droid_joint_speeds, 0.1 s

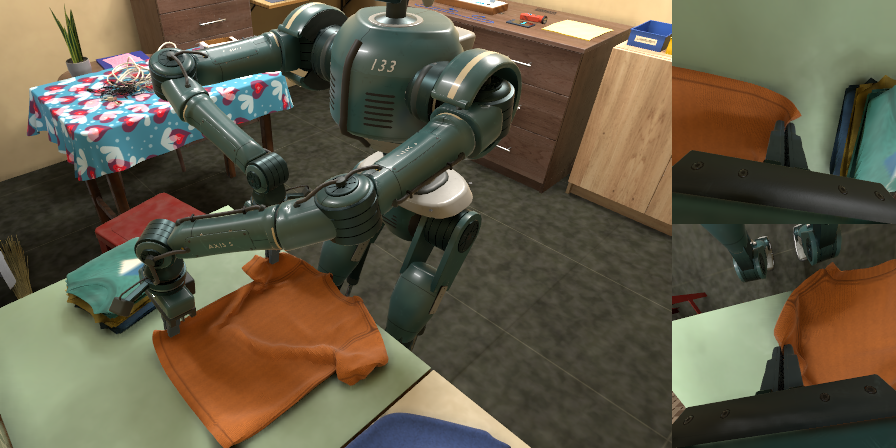R joints 90 15 -112 111 -98 73 -82, 337 -25 65, 0 -7 -100, 0 100 -7, 3. L joints 79 3 -98 49 89 -68 48, 579 -4 47, 7 -12 -99, 0 -99 12, 2. Torso joints 393. Base. Camera 747 640 738, -53 -59 -61, -75 67 -1

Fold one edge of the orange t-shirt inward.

[0.02, -0.48, 0.10, -0.35, 0.23, 0.29, 0.10, 0.98, -0.07, 0.49, 0.20, 0.47, 0.11, 0.23, -0.14, 1.00, 0.000, 0.000, 0.000, 0.00]
